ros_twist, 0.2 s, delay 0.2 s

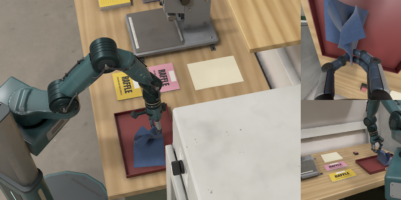R 305 -386 957, -16 -19 -97, 59 77 -25, 2, tips 0 -7 120, 10 10 121, -10 8 121. Camera -536 -986 2556, 48 35 -81, 55 -84 -4

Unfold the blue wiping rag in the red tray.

twist: {linear: {x: 0.082, y: 0.077, z: -0.074}, angular: {x: -0.41, y: 0.30, z: 0.02}}
gripper: {position: 0.001}
thumb: {thumb_x: 0.000, thumb_y: 0.000, thumb_z: 0.000}
index: {index_x: 0.000, index_y: 0.000, index_z: 0.000}
middle: {middle_x: 0.000, middle_y: 0.000, middle_z: 0.000}
